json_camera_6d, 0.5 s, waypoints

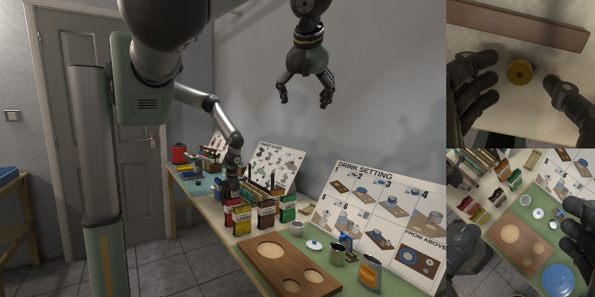R 215 -135 570, 22 64 74, 94 6 -33, 79, tips 0 -49 145, 23 47 146, 0 47 147, -23 48 147. L 37 272 1035, -3 97 23, 54 21 -81, 44, tips 0 31 145, 23 -29 146, 0 -30 147, -23 -29 146. Base. Camera 1296, -1 -98 -19
{"right": {"position": [0.215, -0.135, 0.570], "rotation": [0.255, -0.765, 0.591, 0.942, 0.060, -0.329], "gripper": 0.079, "thumb": [0.000, -0.049, 0.145], "index": [0.023, 0.047, 0.146], "middle": [0.000, 0.047, 0.147], "ring": [-0.023, 0.048, 0.147]}, "left": {"position": [0.037, 0.272, 1.035], "rotation": [0.841, -0.102, 0.532, 0.540, 0.213, -0.814], "gripper": 0.044, "thumb": [0.000, 0.031, 0.145], "index": [0.023, -0.029, 0.146], "middle": [0.000, -0.030, 0.147], "ring": [-0.023, -0.029, 0.146]}, "base": [0.000, 0.000, 0.000]}

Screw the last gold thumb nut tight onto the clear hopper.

{"right": {"position": [0.216, -0.136, 0.570], "rotation": [0.254, -0.765, 0.592, 0.942, 0.059, -0.329], "gripper": 0.079, "thumb": [0.000, -0.049, 0.145], "index": [0.023, 0.047, 0.146], "middle": [0.000, 0.047, 0.147], "ring": [-0.023, 0.047, 0.147]}, "left": {"position": [0.036, 0.286, 1.038], "rotation": [0.840, -0.103, 0.533, 0.542, 0.212, -0.813], "gripper": 0.043, "thumb": [0.000, 0.031, 0.145], "index": [0.023, -0.030, 0.146], "middle": [0.000, -0.029, 0.147], "ring": [-0.023, -0.029, 0.146]}, "base": [0.000, 0.000, 0.000]}
